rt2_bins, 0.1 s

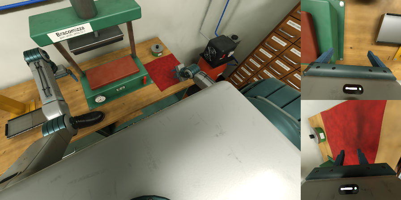R 531 -454 912, 64 2 -77, -77 -3 -64, 40. L 724 239 1002, 0 0 -100, 0 100 0, 110. Camera 110 -31 1595, 40 -21 -89, -46 -89 0

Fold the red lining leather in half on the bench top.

0 128 128 123 128 128 128 162 128 128 128 128 128 128 0
